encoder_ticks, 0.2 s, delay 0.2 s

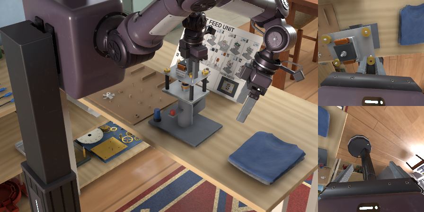R joints 0 135 -16 114 -77 52 153, 271 -439 1209, -36 17 -92, -73 -67 16, 110. L joints 100 6 -113 82 -70 13 161, 492 -8 1045, -1 0 -100, -9 -100 0, 23. Torso joints 875. Base. Camera -554 -1133 1914, 52 66 -55, 78 -63 -1
2043,3588,1861,3346,1176,2637,3784,110,3187,2120,763,2981,1255,2197,3876,23,875,0,0,2048

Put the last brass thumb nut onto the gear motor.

2042,3588,1862,3346,1176,2637,3784,110,3177,2117,759,2975,1261,2190,3873,10,875,0,0,2048
